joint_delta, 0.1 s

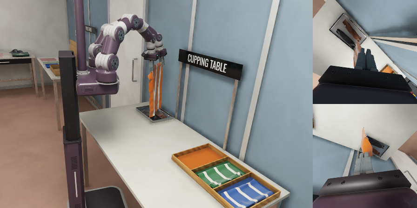R joints -40 23 32 67 0 48 -6, 445 135 493, 14 11 -98, -72 70 -2, 2. L joints 11 32 20 69 0 42 -145, 598 297 493, 29 6 -96, 69 -70 17, 6. Torso joints 991. Base. Camera -159 -1498 885, 35 87 -36, 93 -35 6

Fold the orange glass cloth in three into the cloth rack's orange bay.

R501496502504500498499498 L498498501502499499503496
